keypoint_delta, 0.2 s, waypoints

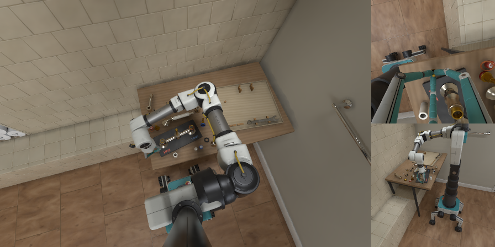R -203 1063 224, 0 100 0, 44 0 90, 3, tips 0 -6 199, 7 4 200, -8 5 200. Base. Camera 1866, 0 93 36, 100 0 0

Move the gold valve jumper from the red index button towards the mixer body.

R500516497503499504499500496t500508497i488493495m512493495 B500500500
